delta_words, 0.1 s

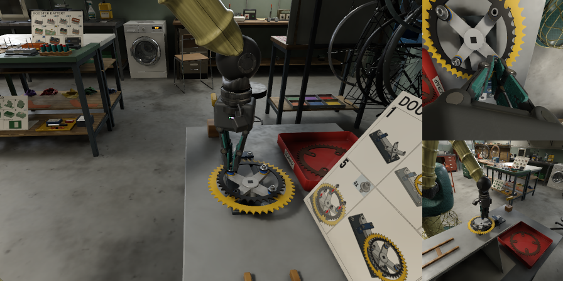R 52 347 539, -1 100 1, -97 -1 24, 8. Base. Camera 1312, 0 48 87, 100 0 0

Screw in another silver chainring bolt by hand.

R right 7 near 4 cw 29 close 2 B500500500
